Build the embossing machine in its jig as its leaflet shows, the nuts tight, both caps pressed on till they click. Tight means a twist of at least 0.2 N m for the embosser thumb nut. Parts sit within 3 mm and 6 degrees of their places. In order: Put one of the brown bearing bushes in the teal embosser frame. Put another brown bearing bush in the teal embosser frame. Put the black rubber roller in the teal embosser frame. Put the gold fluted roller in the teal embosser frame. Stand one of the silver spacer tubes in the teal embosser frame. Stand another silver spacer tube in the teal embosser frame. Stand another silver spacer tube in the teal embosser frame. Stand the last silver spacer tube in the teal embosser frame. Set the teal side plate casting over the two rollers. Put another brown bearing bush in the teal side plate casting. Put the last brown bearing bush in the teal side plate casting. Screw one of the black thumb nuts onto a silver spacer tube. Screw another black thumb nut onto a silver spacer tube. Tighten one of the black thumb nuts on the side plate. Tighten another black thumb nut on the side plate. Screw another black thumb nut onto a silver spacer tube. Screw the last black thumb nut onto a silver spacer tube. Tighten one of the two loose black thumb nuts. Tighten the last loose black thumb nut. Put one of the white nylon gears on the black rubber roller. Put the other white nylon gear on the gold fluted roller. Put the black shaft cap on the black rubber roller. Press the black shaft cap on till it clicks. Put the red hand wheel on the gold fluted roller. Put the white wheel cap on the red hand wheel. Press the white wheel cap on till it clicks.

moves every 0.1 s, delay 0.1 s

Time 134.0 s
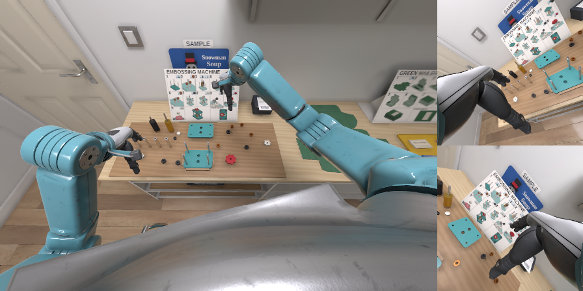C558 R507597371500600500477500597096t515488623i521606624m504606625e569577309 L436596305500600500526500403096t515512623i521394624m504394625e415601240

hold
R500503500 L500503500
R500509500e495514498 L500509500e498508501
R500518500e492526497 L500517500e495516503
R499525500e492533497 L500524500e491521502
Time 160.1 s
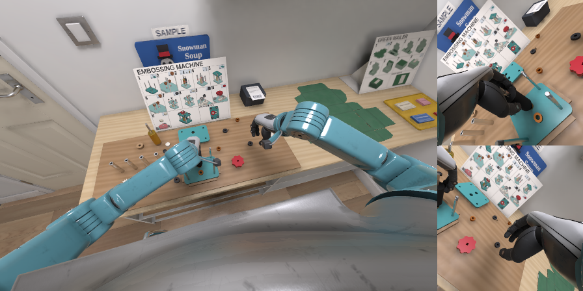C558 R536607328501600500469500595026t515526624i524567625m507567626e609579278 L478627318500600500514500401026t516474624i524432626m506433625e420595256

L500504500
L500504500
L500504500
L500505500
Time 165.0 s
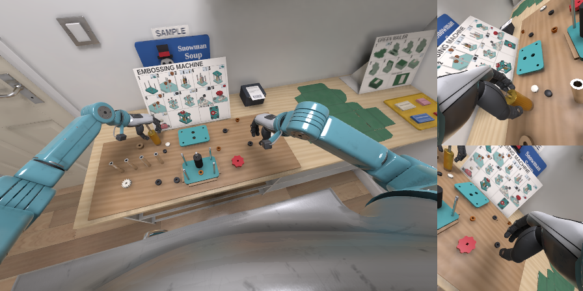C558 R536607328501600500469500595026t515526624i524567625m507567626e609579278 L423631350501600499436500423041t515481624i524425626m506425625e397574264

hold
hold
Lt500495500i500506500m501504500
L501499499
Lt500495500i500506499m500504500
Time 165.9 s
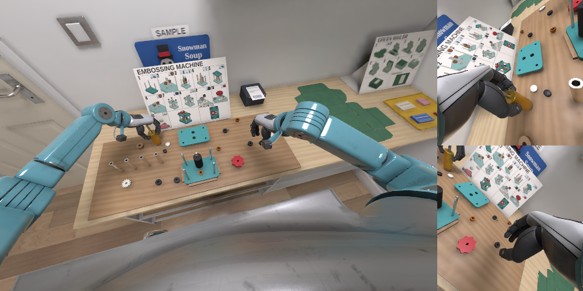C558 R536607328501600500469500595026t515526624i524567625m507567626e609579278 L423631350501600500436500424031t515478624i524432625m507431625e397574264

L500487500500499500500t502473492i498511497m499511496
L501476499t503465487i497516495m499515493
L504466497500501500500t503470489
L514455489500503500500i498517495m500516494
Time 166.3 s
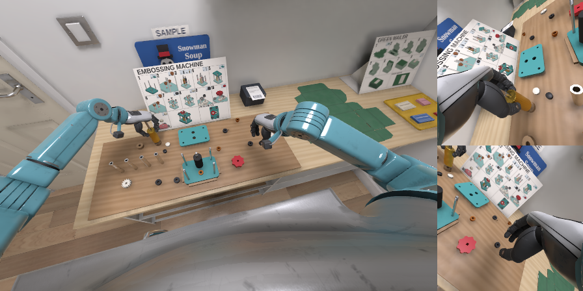C558 R536607328501600500469500595026t515526624i524567625m507567626e609579277 L424622349500600500436500423025t515473624i523433625m506432625e394572263

L526451479500504500500t502473491i498516496m500515495e483486493
L537455471500504500500t502475492i498514496m500513495
L544464465500505500500t502478493i498511496m500511496
L549472462499506499500t501482495i499509497m500509497
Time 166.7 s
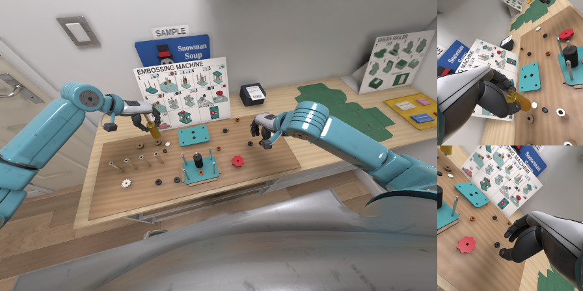C558 R536607328501600500469500595026t515526624i524567625m507567626e609579278 L438604338500600500431500427026t515474624i524434625m506432625e388568260

L552478461499507499500t501486497i499507498m500507498
L553481460499507499500t501487497
L553484459500507500500t501487497
L553492459500506500500
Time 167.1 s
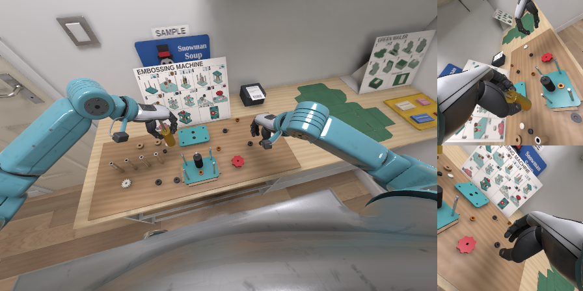C558 R536607328501600500469500595026t515526624i524567625m507567626e609579278 L459596322500600500425500434027t515475624i524433625m506432625e390569261

L552503460499506499500
L546524467499506499500t501485496
L536542476500505500500m500508497
L522552487500504500500
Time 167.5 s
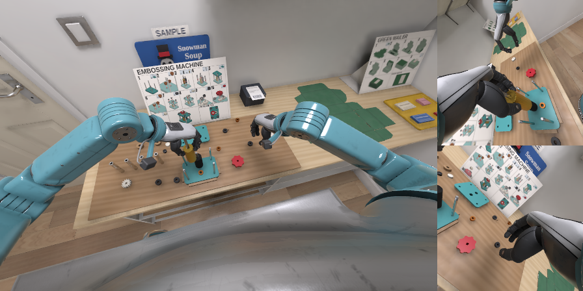C558 R536607328501600500469500595026t515526624i524567625m507567626e609579278 L478605308500600500420500440027t515475624i524433625m506432625e398577262

L509551495t501484496i499508498
L502542500
L499529501500501500500
L499514501
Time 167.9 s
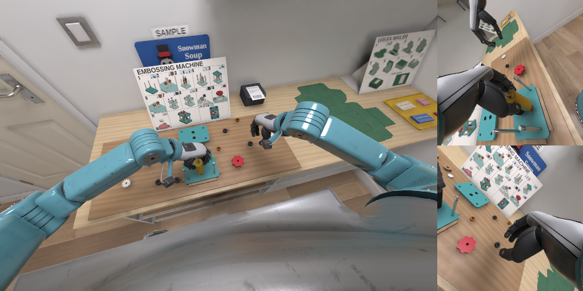C558 R536607328501600500469500595026t515526624i524567625m507567626e609579278 L480622307500600500418500442026t515474624i524434625m506432625e400584257

L499504501
hold
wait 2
L500500501
L500502503
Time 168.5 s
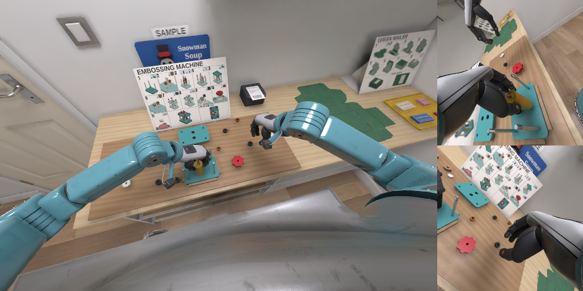C558 R536607328501600500469500595026t515526624i524567625m507567626e609579278 L480624308500600500418500442026t515475624i524434625m506432625e400584256

L500504504
L500504503
L500504502
L500504501
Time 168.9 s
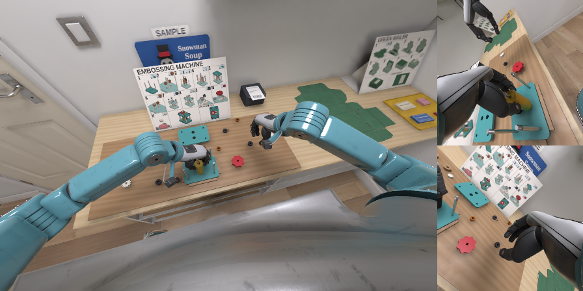C558 R536607328501600500469500595026t515526624i524567625m507567626e609579278 L480626309500600500418500442026t515474624i524434625m506432625e401584256

L500504500
L500504500
L500505500
L500505500
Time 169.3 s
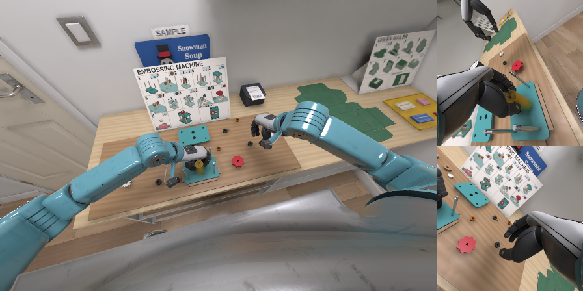C558 R536607328501600500469500595026t515526624i524567625m507567626e609579278 L480628309500600500418500442026t515474624i524434625m506432625e401585256

L500505500
L500504500
hold
hold
R500500501
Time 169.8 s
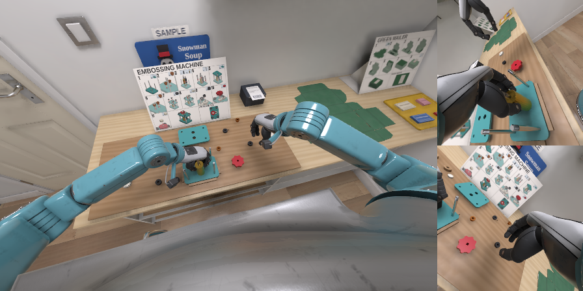C558 R536607328501600500469500595026t515526624i524567625m507567626e609579278 L480629309500600500418500442026t515475624i524434625m506432625e401585256

hold
hold
hold
L500500500
hold
hold
L500500500
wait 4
L500499500
hold
Lt502483495
hold
L500500500t502487497i499506499m500506498
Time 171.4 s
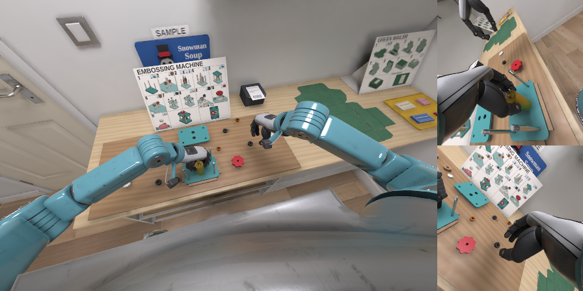C558 R536607328501600500469500595026t515526624i524567625m507567626e609579278 L480628309500600500418500442026t515474624i524434625m506432625e401585256

L500502500t500495499i499503499m500503499
L500503500t500501500i500500499m500499500
L499503500t500501500i500499500
L499502500t500501500i500498500m500498500
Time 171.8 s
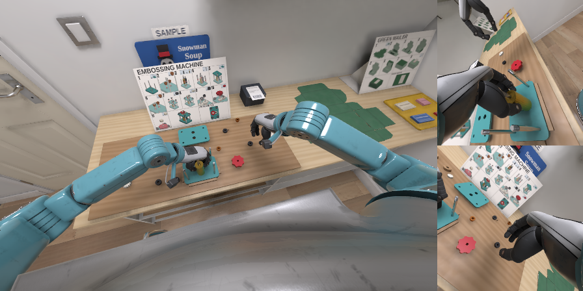C558 R536607328501600500469500595026t515526624i524567625m507567626e609579278 L480629309500600500418500442029t515476624i524433625m506431625e401585256

L500492500t500502500i500497500m500498500
L500479500t500505500i500494500m500495500
L495466502500499500500t500505500i500494500m500495500
L489461504500497500500
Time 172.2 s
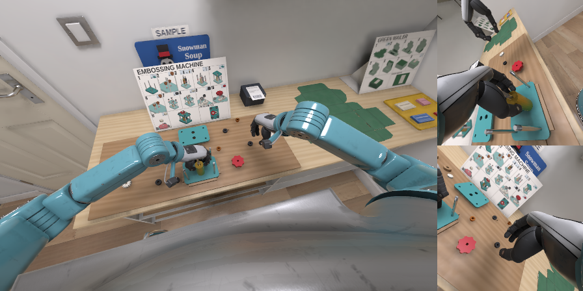C558 R536607328501600500469500595026t515526624i524567625m507567626e609579278 L480623309500600500418500442036t515479624i524428625m506427625e400583258

L475469507500490499500
L462482511500482499500
L450495513500474500500
L445504515500468500500
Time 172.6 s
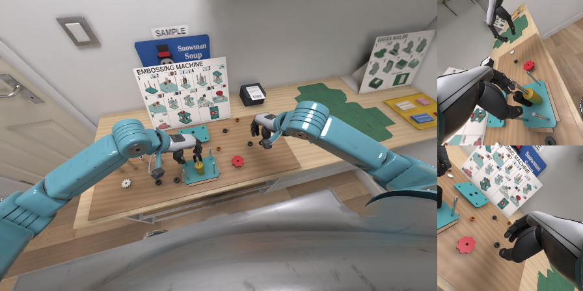C558 R536607328501600500469500595026t515526624i524567625m507567626e609579278 L468613313501600500430501428042t515482624i524425625m506425625e392579253

L442509517501466500500
L442510517501466500500
L446512516501471500500
L453515514501477500500
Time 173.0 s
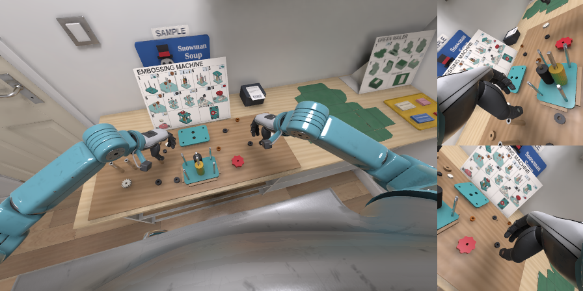C558 R536607328500600500469500595026t515526624i524567625m507567626e609579278 L444616319501600501471501404042t515482624i524425625m506425625e386579243

L469518509501487501500
L486519504500495501500
L497513501
hold
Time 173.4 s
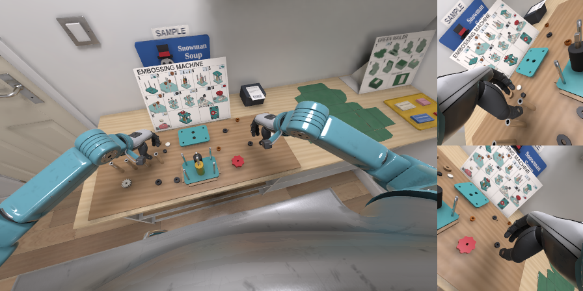C558 R536607328501600500469500595026t515526624i524567625m507567626e609579278 L434623322501600501487502401042t515482624i524425625m506425625e386580240

L501501500
hold
hold
hold
L500508501t500494500i499504500m500505500
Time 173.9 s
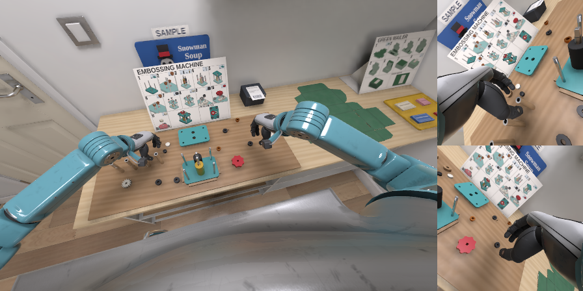C558 R536607328501600500469500595026t515526624i524567625m507567626e609579278 L434624323501600502487502401042t515482624i524425625m506425625e386580240

L501516501
L501522501m500505500
L501522501t500501500m499500500
L500517501t500494499i500502500m500503499
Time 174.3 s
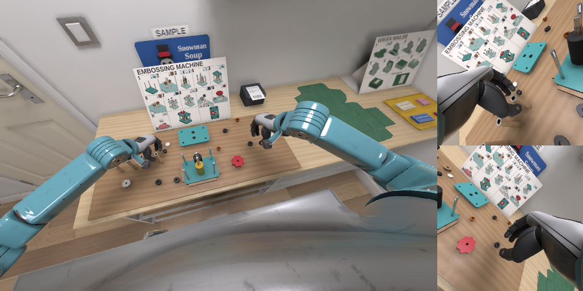C558 R536607328501600500469500595026t515526624i524567625m507567626e609579278 L434631323501600501487502401032t515477624i523429625m506430625e388583239

L500511500t500499500i500501500m500501500
Lt500496499m500502499
Lt501490498i500505499m500505499
L500500500t499500500i500499500m500500501
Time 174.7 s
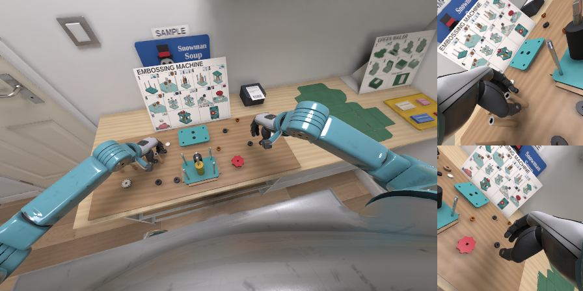C558 R536607328501600500469500595026t515526624i524567625m507567626e609579278 L434634323501600502487502401025t516472623i523431625m506433624e389584239

Lt500495499i500502500m500502500
Lt499506502i500499501m500497501
Lt500505501
hold
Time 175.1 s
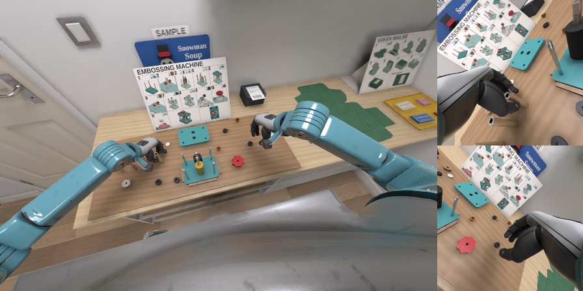C558 R536607328501600500469500595026t515526624i524567625m507567626e609579278 L434634323501600502487502401026t515473624i523431625m506432625e389584239

Lt500497500i500503500m500503500
Lt500490500i500508500m500509500
Lt500493500m500506500
L500501500t501490497i500505498m500505498
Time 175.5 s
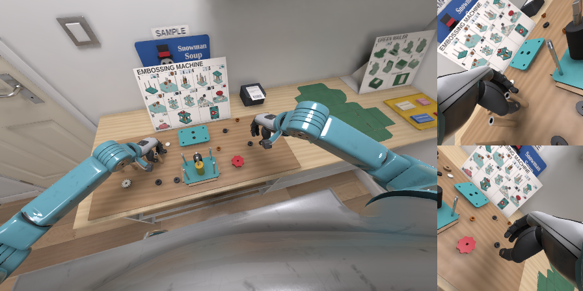C558 R536607328501600500469500595026t515526624i524567625m507567626e609579278 L434634323501600502487502401015t515467624i524438626m506438625e389584239

Lt500499500i500502500m500502500
Lt500502500m500504500
Lt500505501i500498501m500503501
L500500500500501500500t500495499i500503499m500502499
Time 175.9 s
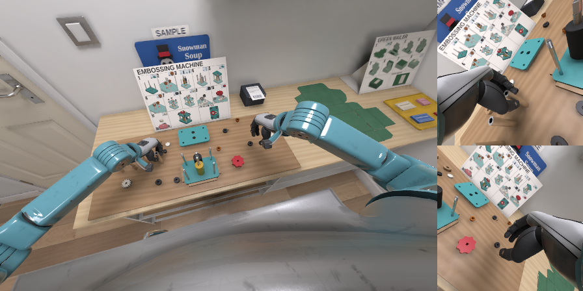C558 R536607328501600500469500595026t515526624i524567625m507567626e609579278 L434635323501600502487502401013t515468624i524439626m506441625e389584238

L500498500t502479493i499510496m500508496
L500493500500500500500t504467485i497517493m499513492
L500487500500499500500t503473488i497515494m499511494
L500481500i497516494e494492504
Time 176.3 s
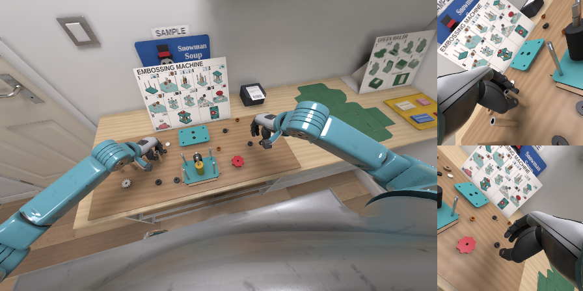C558 R536607328501600500469500595026t515526624i524567625m507567626e609579278 L434632323501600502486502401004t516461622i524439625m505445623e388583239

L504473500t503477490m500509496
L515463500
L529458500t502479491m500508497
L543463502500499500500t502480491
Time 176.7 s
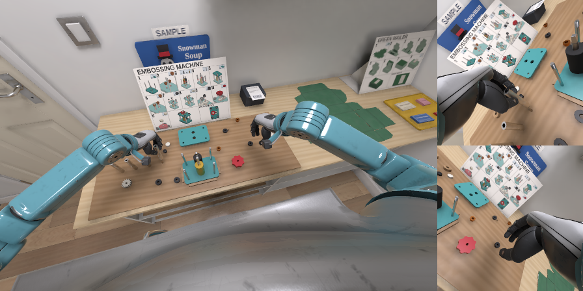C558 R536607328501600500469500595026t515526624i524567625m507567626e609579278 L440618323501600502487502401003t516461623i525439625m506445623e388581244

L553471503t502482492i496515494m500506497
L558476502t501484493i497514495m500505497
L559478502500499500500t501486494i497512496m500504498
L560479503t501486495i497513496m500503499e545501538
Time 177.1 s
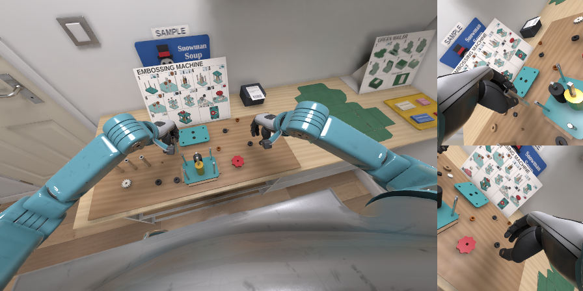C558 R536607328501600500469500595026t515526624i524567625m507567626e609579278 L463607324501600502488502401004t516461623i525439625m506446623e403584259

L560481503t501487495e547497536
L555483502i497513495e546496530
L547488501t501487495m500503498e541496522
L533497500e528498512
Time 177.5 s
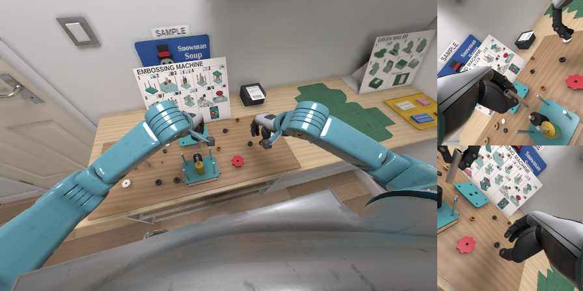C558 R536607328501600500469500595026t515526624i524567625m507567626e609579278 L485600325500600502489502401004t516462623i524439625m506445624e422583272

L518505501m500502499
L507507500t501486495m500503499
L502503500500499499500t501485494i497513495
L500500500t501484494i497515495m500505498
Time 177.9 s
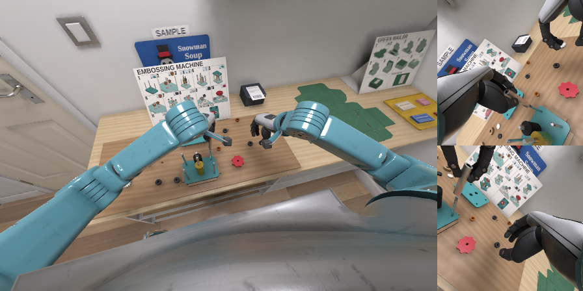C558 R536607328501600500469500595026t515526624i524567625m507567626e609579278 L490602325501600502489502401004t516462623i524439625m506445624e426583273

hold
Lm500504498
hold
hold
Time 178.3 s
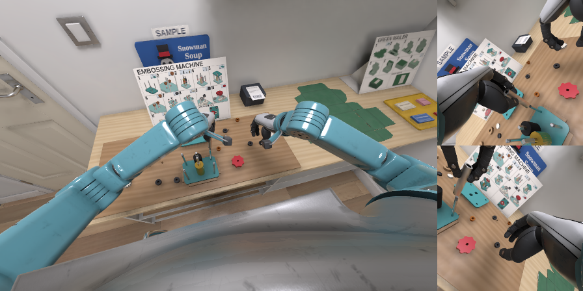C558 R536607328501600500469500595026t515526624i524567625m507567626e609579278 L490602325501600502489502401004t516462623i524439626m505446624e426583273

L500501500t501486495i498513495m501502499
L500503501
L500505501
L500505501t500487495
L500505501
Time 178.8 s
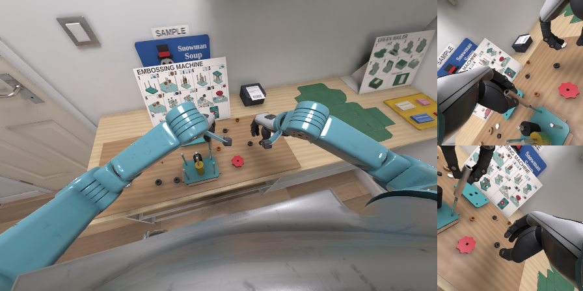C558 R536607328501600500469500595026t515526624i524567625m507567626e609579278 L490603325501600502489502401004t516462623i525440625m506445624e426584272

L500505501t500487496
L499505500t501487496
L499505500m500502500
L500504500i497511496m500501499
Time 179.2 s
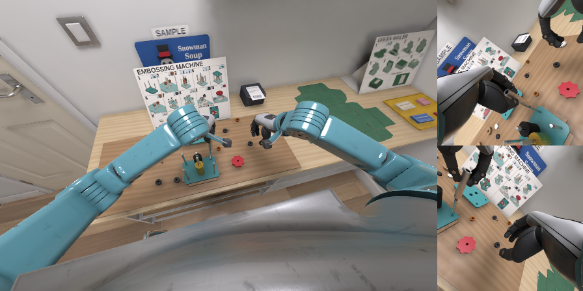C558 R536607328501600500469500595026t515526624i524567625m507567626e609579278 L490605325501600502489502401005t515463624i525440625m506445624e425584271

L500503500t501488496i497510497m500501500
Lt501489496
Lt501490497m500501500
Lt501491497
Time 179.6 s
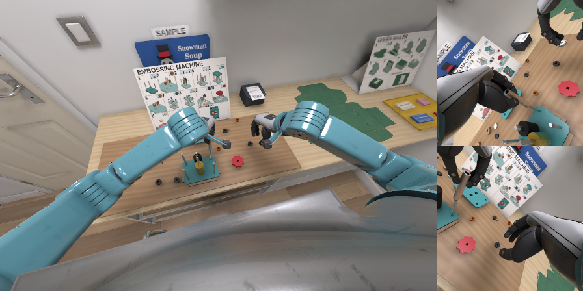C558 R536607328501600500469500595026t515526624i524567625m507567626e609579278 L490606325501600502489502401005t515462624i524439626m506445624e425585271

Lt500492497i498510496m500500499
hold
L500500500t501491497i499507498m500502499
L500508500t501489496i498507498m500503499
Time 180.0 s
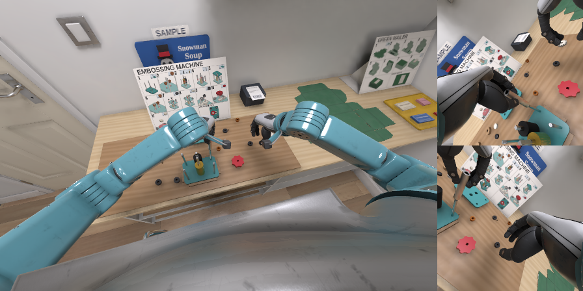C558 R536607328501600500469500595026t515526624i524567625m507567626e609579278 L490606325501600502489502401005t515463624i524440625m506445624e425585271

L500519499t502486495i498509497m500505498
L500532497m500504498
L500542496i498510497m500504498
L500545498
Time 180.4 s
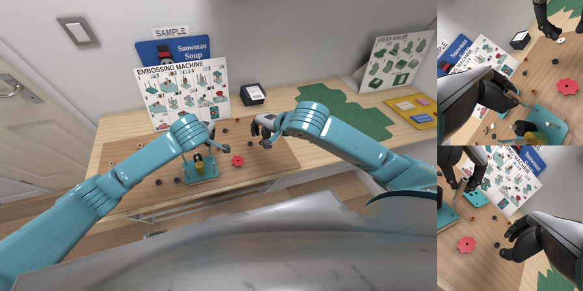C558 R536607328501600500469500595026t515526624i524567625m507567626e609579278 L490615325501600502490502401005t515462623i524440626m506446623e424589266

L500538499
L500527500
L500517500
L500508500
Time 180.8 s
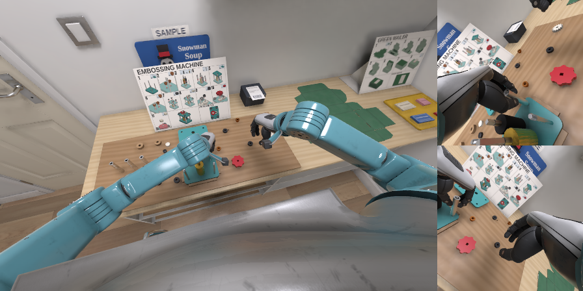C558 R536607328501600500469500595026t515526624i524567625m507567626e609579278 L490629324501600502489502401005t515463623i524440626m506446623e424592262

Lt501487496i498509497m500503499
Lt501488496
hold
Lt501489496i498508497m500502499
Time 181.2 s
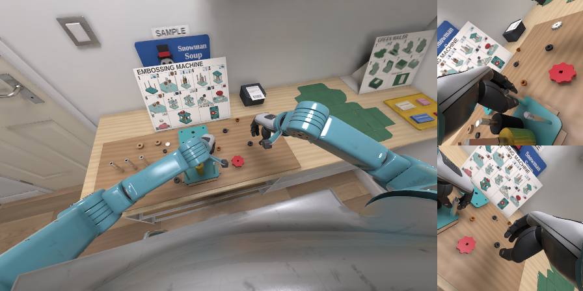C558 R536607328501600500469500595026t515526624i524567625m507567626e609579278 L490631324501600502489502401005t515463624i525439626m506446624e424592262

Lt501493497i499505498m500501499
Lt500498500i500501500m500501500
Lt500501500i500499500m500499500
L501500500500501500500t500501500i500499500m500498500
L501495500t500502500i500498500m500497500
L500482500500500500500t500502500i500498500m500497500
L496467500t500507500i499494500m500491501
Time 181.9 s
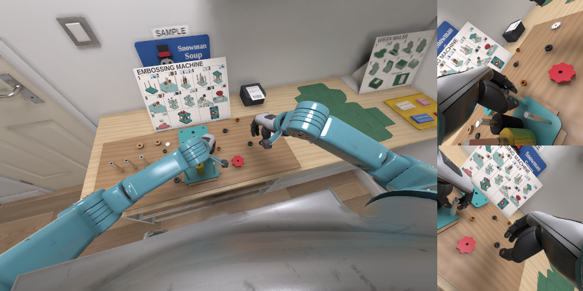C558 R536607328501600500469500595026t515526624i524567625m507567626e609579278 L490629324501600502489502401010t515465624i525437626m506443624e424592262

L485457499t500509500i499493499m500487500
L470457497t500508500i499495499m500490501e475486506
L452471496500502501500i500498500e459487495
L439485495e448488482
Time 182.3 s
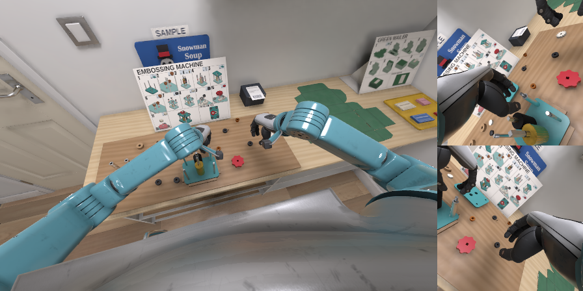C558 R536607328500600500469500595026t515526624i524567625m507567626e609579278 L482613323501600502489502401028t515474624i524431625m506431625e414587264

L433494495499503500500t500501500
L433497495499503500500
L433499495500503500500
L433499495500503500500
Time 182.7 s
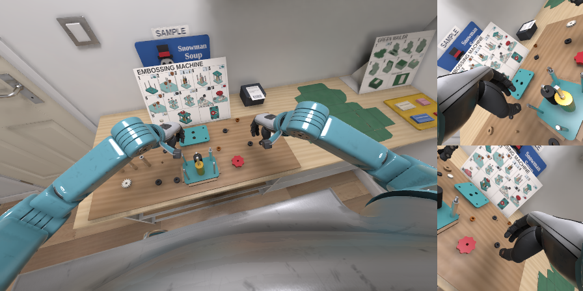C558 R536607328500600500469500595026t515526624i524567625m507567626e609579278 L455610321501600502484502401029t515475624i524430626m506431625e393581251

L433500495500503500500
L436505496
L446519497500501500500
L461531498500501500500
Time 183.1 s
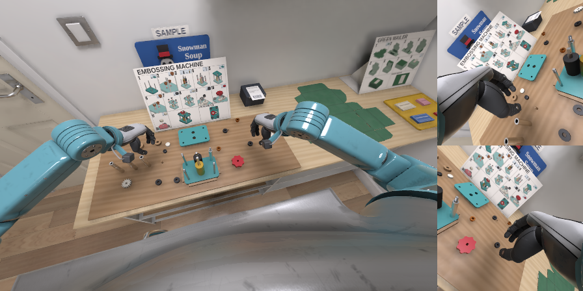C558 R536607328500600500469500595026t515526624i524567625m507567626e609579278 L428612320501600502481502402029t515475624i524430626m506431625e378572236

L479533498
L493525499
L499514500
hold
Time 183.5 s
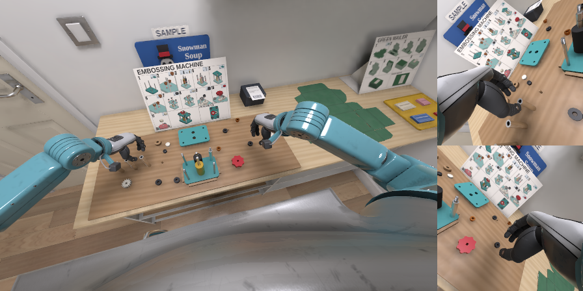C558 R536607328501600500469500595026t515526624i524567625m507567626e609579278 L420623319501600502480502402029t515475624i524431626m506431625e378573232

hold
hold
hold
L501508501
L501516501
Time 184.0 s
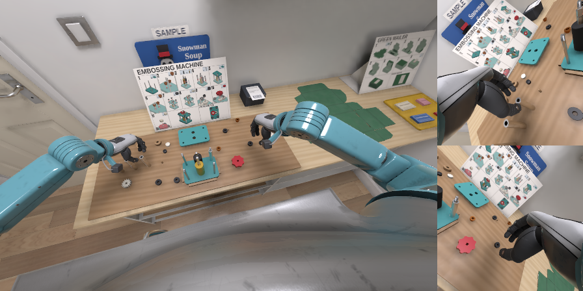C558 R536607328501600500469500595026t515526624i524567625m507567626e609579278 L420625319501600502480502402029t515475624i524431626m506431625e379574232

L501522501e504506501
L500522500
L500517500
L500511500
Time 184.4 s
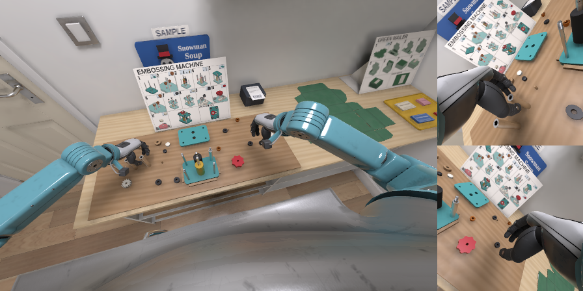C558 R536607328501600500469500595026t515526624i524567625m507567626e609579278 L420633319501600502480502402029t515475624i524431626m506431625e380576232

L500505500
hold
hold
L500500499t500498500i500504499m501502500
Lt500493500i500509499m501508500
